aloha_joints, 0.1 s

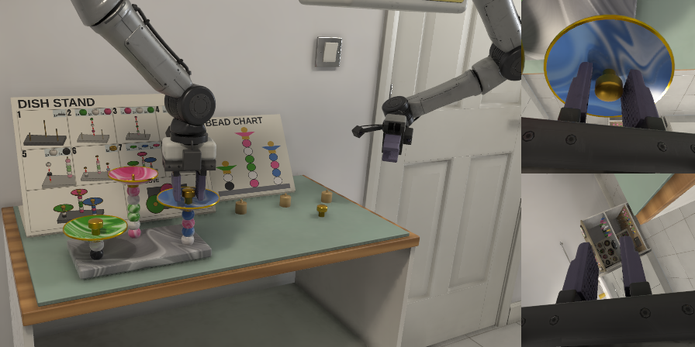R joints 3 52 -59 106 100 -71 -22, 128 -188 970, -64 63 -44, 31 -31 -90, 26. L joints -38 79 -49 126 3 -45 69, 29 396 959, 0 0 -100, -21 -98 0, 33. Torso joints 775. Base. Camera -898 745 1304, 84 -46 -29, -46 -88 5
[-0.671, 1.383, -0.862, 2.196, 0.046, -0.777, 1.200, 0.35, 0.044, 0.908, -1.038, 1.843, 1.744, -1.232, -0.387, 0.27, 0.775, 0.000, 0.000, 0.000]

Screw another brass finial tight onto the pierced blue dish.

[-0.755, 1.370, -0.765, 2.198, 0.065, -0.777, 1.658, 0.35, 0.044, 0.908, -1.038, 1.843, 1.744, -1.232, -0.387, 0.27, 0.775, 0.000, 0.000, 0.000]
